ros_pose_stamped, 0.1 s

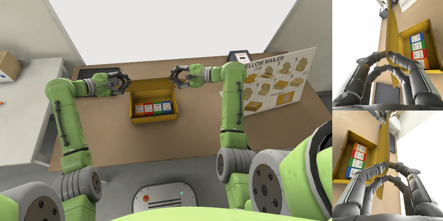R 576 -111 983, 48 71 -51, 72 0 69, 0, tips 18 -6 145, 18 6 144, -18 5 146, -18 -4 146. L 579 107 983, 49 -70 -51, -73 -1 -68, 0, tips 18 6 145, 18 -6 146, -18 -5 145, -18 4 146. Base. Camera 97 -9 1535, 49 -7 -87, -13 -99 0
right_pose: {position: {x: 0.5758, y: -0.1105, z: 0.9830}, orientation: {x: -0.505, y: -0.707, z: -0.495, w: 0.011}}
right_gripper: {position: 0.0000}
right_thumb: {thumb_x: 0.0181, thumb_y: -0.0062, thumb_z: 0.1446}
right_index: {index_x: 0.0184, index_y: 0.0060, index_z: 0.1443}
right_middle: {middle_x: -0.0184, middle_y: 0.0046, middle_z: 0.1456}
right_ring: {ring_x: -0.0184, ring_y: -0.0044, ring_z: 0.1456}
left_pose: {position: {x: 0.5786, y: 0.1070, z: 0.9825}, orientation: {x: 0.514, y: -0.702, z: 0.493, w: 0.010}}
left_gripper: {position: 0.0000}
left_thumb: {thumb_x: 0.0180, thumb_y: 0.0059, thumb_z: 0.1454}
left_index: {index_x: 0.0184, index_y: -0.0060, index_z: 0.1463}
left_middle: {middle_x: -0.0184, middle_y: -0.0052, middle_z: 0.1451}
left_ring: {ring_x: -0.0184, ring_y: 0.0038, ring_z: 0.1457}
base: {forward: 0.0000, left: 0.0000, turn_left: 0.000}

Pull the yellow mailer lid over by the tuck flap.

right_pose: {position: {x: 0.5875, y: -0.1121, z: 0.9854}, orientation: {x: -0.541, y: -0.706, z: -0.453, w: 0.063}}
right_thumb: {thumb_x: 0.0179, thumb_y: 0.0167, thumb_z: 0.1309}
right_index: {index_x: 0.0224, index_y: -0.0358, index_z: 0.1060}
right_middle: {middle_x: -0.0184, middle_y: -0.0374, middle_z: 0.1107}
right_ring: {ring_x: -0.0184, ring_y: 0.0373, ring_z: 0.1117}
left_pose: {position: {x: 0.5900, y: 0.1076, z: 0.9849}, orientation: {x: 0.549, y: -0.700, z: 0.452, w: 0.063}}
left_thumb: {thumb_x: 0.0170, thumb_y: -0.0216, thumb_z: 0.1280}
left_index: {index_x: 0.0224, index_y: 0.0393, index_z: 0.1049}
left_middle: {middle_x: -0.0184, middle_y: 0.0346, middle_z: 0.1124}
left_ring: {ring_x: -0.0184, ring_y: -0.0371, ring_z: 0.1118}
